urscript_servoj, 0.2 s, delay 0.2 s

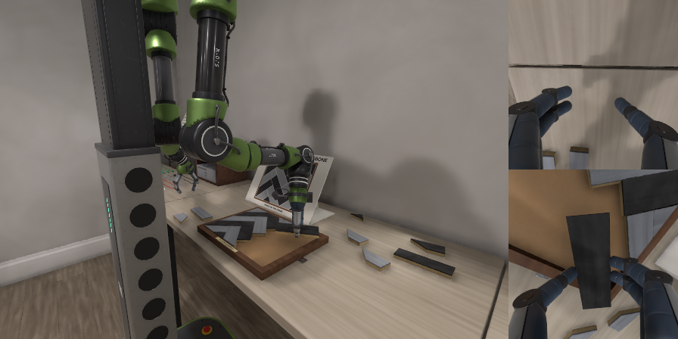R joints 1 -16 98 -20 -105 -42, 328 -245 868, 14 11 -98, 76 63 17, 43, tips 0 -30 145, 12 30 146, -12 30 147. L joints 70 -19 98 39 -72 96, 227 445 860, -3 0 -100, 100 -6 -3, 59, tips 0 39 146, 12 -38 146, -12 -38 146. Torso joints 811. Base. Camera -252 -744 1235, 61 77 -21, 78 -62 -1
servoj([0.0143, -0.2714, 1.7134, -0.3458, -1.8384, -0.7260]) # right
rq_move(168) # right
set_thumb([0.000, -0.030, 0.145]) # right
set_index([0.012, 0.030, 0.146]) # right
set_middle([-0.012, 0.030, 0.147]) # right
servoj([1.2231, -0.3309, 1.7166, 0.6760, -1.2515, 1.6829]) # left
rq_move(135) # left
set_thumb([0.000, 0.039, 0.146]) # left
set_index([0.012, -0.038, 0.146]) # left
set_middle([-0.012, -0.038, 0.146]) # left
set_torso([0.811])
set_base([0.000, 0.000, 0.0000])

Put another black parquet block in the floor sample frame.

servoj([-0.1509, -0.2859, 1.7108, -0.2776, -1.7892, -0.6730]) # right
rq_move(198) # right
set_thumb([0.000, -0.022, 0.143]) # right
set_index([0.012, 0.022, 0.145]) # right
set_middle([-0.012, 0.023, 0.146]) # right
set_base([0.000, 0.000, 0.0002])
